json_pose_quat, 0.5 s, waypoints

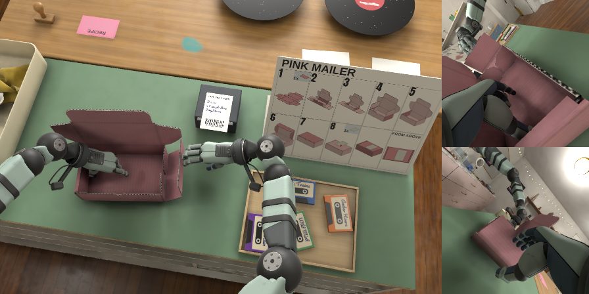R 591 -206 97, 2 53 -85, 3 85 53, 57, tips 13 5 104, 17 74 105, 3 74 105, -10 75 102. L 591 41 13, 1 -2 -100, -2 100 -2, 54, tips 17 7 102, 13 -81 105, 5 -37 62, -8 -33 56. Base. Camera 224 -263 1100, 38 0 -92, 1 -100 1
{"right": {"position": [0.591, -0.206, 0.097], "rotation": [0.005, 0.017, 0.961, 0.276], "gripper": 0.057, "thumb": [0.013, 0.005, 0.104], "index": [0.017, 0.074, 0.105], "middle": [0.003, 0.074, 0.105], "ring": [-0.010, 0.075, 0.102]}, "left": {"position": [0.591, 0.041, 0.013], "rotation": [0.006, -0.011, 1.000, -0.009], "gripper": 0.054, "thumb": [0.017, 0.007, 0.102], "index": [0.013, -0.081, 0.105], "middle": [0.005, -0.037, 0.062], "ring": [-0.008, -0.033, 0.056]}, "base": [0.000, 0.000, 0.000]}

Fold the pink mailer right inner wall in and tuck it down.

{"right": {"position": [0.593, -0.187, 0.102], "rotation": [0.005, 0.017, 0.962, 0.272], "index": [0.017, 0.075, 0.105]}, "left": {"position": [0.590, 0.042, -0.002], "rotation": [0.000, -0.009, 1.000, -0.001], "gripper": 0.050, "thumb": [0.013, 0.006, 0.103], "index": [0.014, -0.077, 0.106], "middle": [0.005, -0.037, 0.063]}}
